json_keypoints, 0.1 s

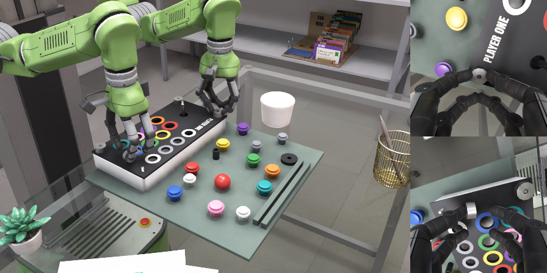R 396 -115 80, 0 0 -100, -96 28 0, 31, tips 18 -24 147, 18 23 147, -18 23 147, -18 -23 147. L 460 139 71, 0 0 -100, -97 -25 0, 16, tips 18 16 145, 18 -16 145, -18 -4 145, -18 5 145. Base. Camera 912 -600 551, -47 69 -55, 84 55 -2
{"right": {"points": [396.5, -115.2, 200.1, 420.9, -122.5, 80.1, 372.1, -108.1, 80.1], "thumb": [18.3, -23.6, 146.9], "index": [18.4, 23.3, 146.8], "middle": [-18.4, 22.8, 147.0], "ring": [-18.4, -22.8, 146.9]}, "left": {"points": [460.8, 138.2, 191.2, 442.9, 134.1, 71.2, 477.9, 143.0, 71.2], "thumb": [18.0, 16.3, 145.3], "index": [18.4, -15.8, 145.1], "middle": [-18.4, -4.4, 145.5], "ring": [-18.4, 4.6, 145.4]}, "base": [0.0, 0.0, 0.000]}

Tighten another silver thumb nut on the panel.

{"right": {"points": [392.0, -113.2, 202.2, 416.6, -120.6, 82.2, 367.0, -106.1, 82.2], "thumb": [18.3, -23.9, 147.0], "index": [18.4, 23.8, 146.9], "middle": [-18.4, 23.3, 147.1], "ring": [-18.4, -23.3, 147.1]}, "left": {"points": [460.8, 138.3, 191.0, 450.4, 136.1, 71.1, 470.4, 141.2, 71.0], "thumb": [18.1, -9.2, 132.2], "index": [18.4, 19.9, 124.0], "middle": [-18.4, 31.4, 119.1], "ring": [-18.4, -31.2, 119.1]}, "base": [0.1, -0.1, 0.000]}
